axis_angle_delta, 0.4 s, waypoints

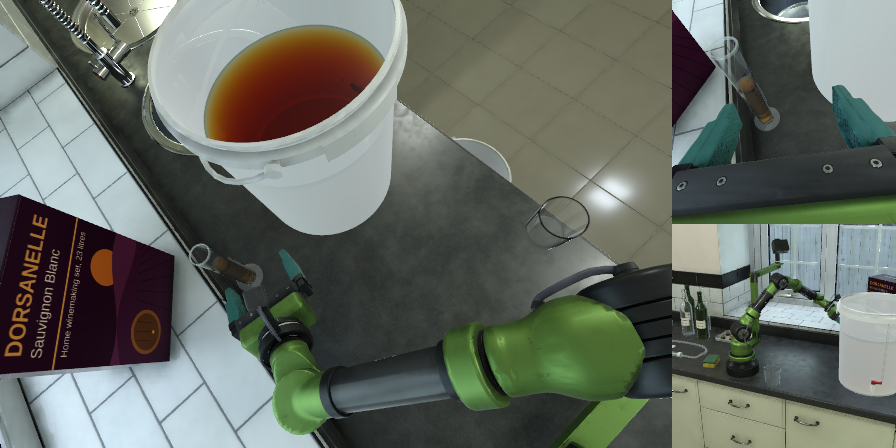R 456 388 194, 86 -10 -50, -11 -99 0, 94. Camera 243 295 702, 36 -10 -93, -65 -74 -17

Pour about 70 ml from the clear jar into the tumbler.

position: 2.9 2.2 -2.2; rotation: 0.02 -0.50 0.86 23.2
